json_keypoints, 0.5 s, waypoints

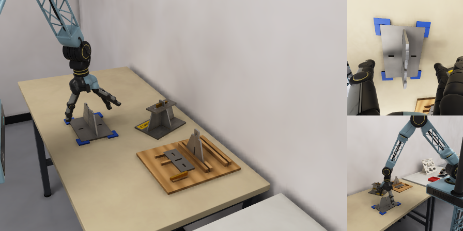R 485 419 905, 11 2 -99, 99 12 11, 152, tips 0 -92 176, 30 125 157, 0 90 178, -30 125 157. Camera 269 -901 1614, 37 79 -48, 92 -39 6
{"arm": {"points": [472.1, 416.5, 1024.7, 400.5, 408.2, 895.7, 570.5, 429.0, 915.2], "thumb": [0.0, -92.3, 175.8], "index": [30.3, 125.0, 156.8], "middle": [0.0, 90.0, 178.5], "ring": [-30.3, 124.6, 156.9]}}

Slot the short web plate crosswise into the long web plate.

{"arm": {"points": [526.4, 359.1, 1092.5, 465.3, 352.0, 965.9, 610.6, 368.7, 980.1], "thumb": [0.0, -75.4, 175.2], "index": [30.3, 124.1, 157.1], "middle": [0.0, 72.8, 177.8], "ring": [-30.3, 124.7, 156.8]}}
